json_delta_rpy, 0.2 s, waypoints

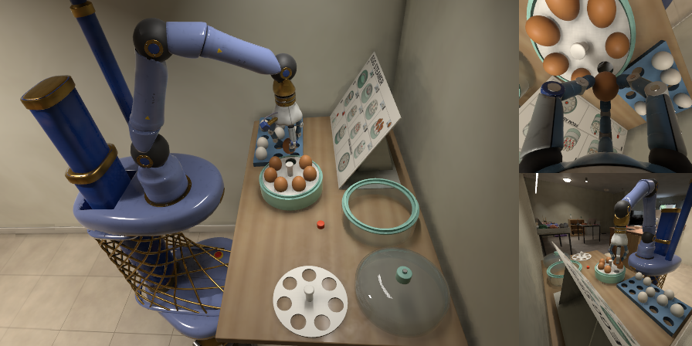R 465 119 143, -1 0 -100, -38 93 0, 36, tips 0 -26 146, 23 13 146, -22 13 146. Base. Camera 582 -702 780, -20 71 -67, 98 15 -13

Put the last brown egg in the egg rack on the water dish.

{"arm": {"position": {"x": 0.3, "y": -0.1, "z": -33.6}, "rotation": {"roll": -0.1, "pitch": 0.0, "yaw": 0.4}, "grip": 0.15, "thumb": {"thumb_x": 0.0, "thumb_y": 5.6, "thumb_z": -2.1}, "index": {"index_x": -7.0, "index_y": -4.1, "index_z": -2.3}, "middle": {"middle_x": 8.0, "middle_y": -4.0, "middle_z": -3.0}}}
